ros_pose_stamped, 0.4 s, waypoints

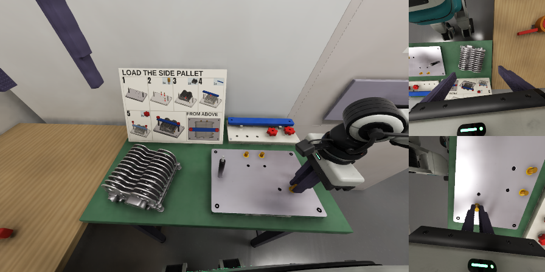R 311 -302 53, 0 0 -100, 99 -11 0, 13. L 380 224 368, 0 0 -100, 0 100 0, 128. Base. Head -4 46. Camera 150 -6 460, 70 -5 -72, -7 -100 0
right_pose: {position: {x: 0.3112, y: -0.3020, z: 0.0535}, orientation: {x: -0.745, y: -0.668, z: 0.002, w: 0.000}}
right_gripper: {position: 0.0126}
left_pose: {position: {x: 0.3795, y: 0.2238, z: 0.3685}, orientation: {x: -0.001, y: 1.000, z: -0.001, w: 0.000}}
left_gripper: {position: 0.1280}
base: {forward: 0.0000, left: 0.0000, turn_left: 0.000}
head: {pan: -0.071, tilt: 0.800}

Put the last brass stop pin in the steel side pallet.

right_pose: {position: {x: 0.3111, y: -0.3020, z: 0.0432}, orientation: {x: -0.744, y: -0.668, z: 0.001, w: -0.001}}
right_gripper: {position: 0.0276}
left_pose: {position: {x: 0.3795, y: 0.2240, z: 0.3684}, orientation: {x: -0.001, y: 1.000, z: -0.001, w: 0.000}}
base: {forward: 0.0001, left: 0.0000, turn_left: 0.000}
